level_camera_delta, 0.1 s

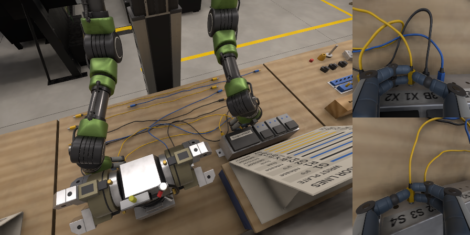R -235 656 190, 30 93 19, 86 -35 37, 4, tips 0 -11 128, 12 9 130, -12 11 131. L 281 655 375, 2 100 8, 97 -4 25, 4, tips 0 10 127, 12 -10 130, -12 -12 132. Base. Camera 691, -1 84 55, 100 1 0

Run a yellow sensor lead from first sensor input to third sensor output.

R504498486500498500496t500511494i500488492m500483486 L505498486499500500496t500487491i500514491m500515490 B499500500
